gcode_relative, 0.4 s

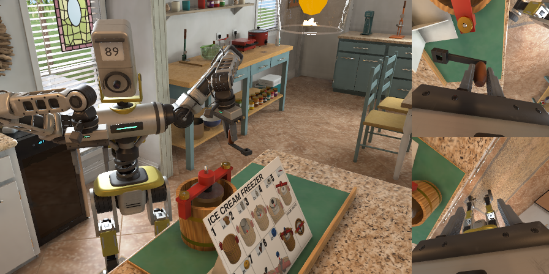R 397 -136 322, 0 0 -100, -9 -100 0, 69. L 296 339 308, -5 21 -98, -97 -24 0, 25. Base. Camera 1357 -123 824, -86 30 -41, 33 94 0

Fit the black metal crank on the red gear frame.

T2 G91 G1 X15.8 Y-74.8 Z10.0 A0.3 B0.4 C10.3 S0.0
